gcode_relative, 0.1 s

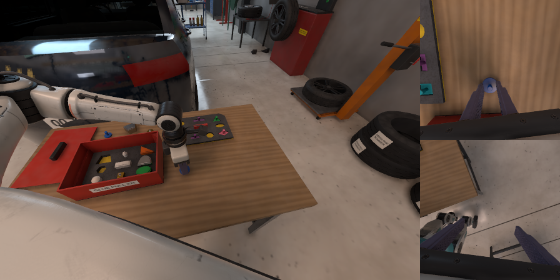R 337 -380 333, 0 0 -100, 0 -100 0, 128. L 387 206 22, 0 0 -100, -82 -58 0, 31. Base. Head 17 49. Camera 144 23 520, 62 19 -76, 30 -96 0

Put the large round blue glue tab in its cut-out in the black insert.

T2 G91 G1 X0.0 Y0.0 Z0.0 A0.0 B0.0 C0.0 S0.4
